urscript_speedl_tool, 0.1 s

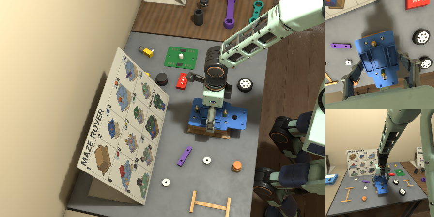R 84 1067 624, 0 100 0, 23 0 97, 109. Base. Camera 1140, -7 85 52, 100 8 0

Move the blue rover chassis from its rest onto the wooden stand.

speedl(in_tool([0.000, 0.000, 0.025, 0.00, 0.00, 0.00]), a=5)
rq_move(69)
set_base([0.000, 0.000, 0.00])
